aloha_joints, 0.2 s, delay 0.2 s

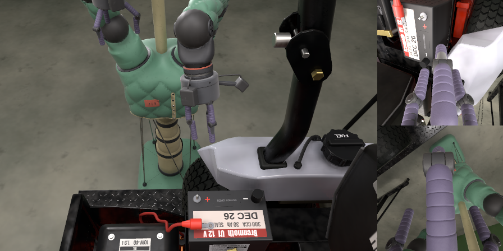R joints -34 7 9 71 -17 104 32, 411 -84 1524, 0 0 -100, 0 -100 0, 102. L joints -18 35 0 56 -33 75 -40, 693 149 1434, 39 12 -91, -77 -50 -40, 40. Torso joints 386. Camera 1155 100 2024, -64 1 -77, 2 100 0
[-0.312, 0.608, -0.007, 0.983, -0.572, 1.309, -0.695, 0.39, -0.594, 0.121, 0.159, 1.240, -0.299, 1.812, 0.550, 1.00, 0.386]

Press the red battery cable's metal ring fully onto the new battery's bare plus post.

[-0.257, 0.809, -0.013, 0.826, -0.548, 1.086, -1.060, 0.39, -0.594, 0.120, 0.160, 1.242, -0.298, 1.811, 0.550, 1.00, 0.386]
